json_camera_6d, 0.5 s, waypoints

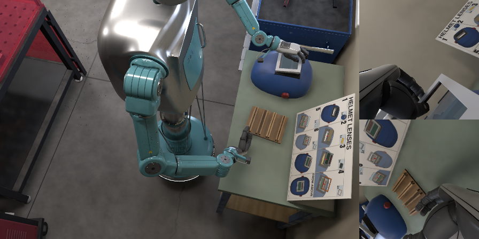R 287 53 1324, 41 -87 28, 32 42 85, 50, tips 15 14 125, 21 80 125, 4 79 125. L 553 -268 1433, 71 42 57, -62 0 78, 1, tips 15 -38 123, 21 -54 124, 4 -53 123. Base. Camera 2244, -6 -40 -91
{"right": {"position": [0.287, 0.053, 1.324], "rotation": [0.853, 0.259, -0.453, 0.321, 0.424, 0.847], "gripper": 0.050, "thumb": [0.015, 0.014, 0.125], "index": [0.021, 0.080, 0.125], "middle": [0.004, 0.079, 0.125]}, "left": {"position": [0.553, -0.268, 1.433], "rotation": [-0.329, 0.908, -0.258, -0.622, -0.003, 0.783], "gripper": 0.001, "thumb": [0.015, -0.038, 0.123], "index": [0.021, -0.054, 0.124], "middle": [0.004, -0.053, 0.123]}, "base": [0.000, 0.000, 0.000]}

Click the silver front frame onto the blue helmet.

{"right": {"position": [0.288, 0.053, 1.324], "rotation": [0.853, 0.259, -0.453, 0.321, 0.424, 0.847], "gripper": 0.051, "thumb": [0.015, 0.014, 0.125], "index": [0.021, 0.079, 0.125], "middle": [0.004, 0.080, 0.125]}, "left": {"position": [0.555, -0.268, 1.435], "rotation": [-0.320, 0.913, -0.253, -0.626, -0.003, 0.780], "gripper": 0.000, "thumb": [0.014, -0.047, 0.120], "index": [0.020, -0.048, 0.121], "middle": [0.004, -0.046, 0.119]}, "base": [0.000, 0.000, 0.000]}
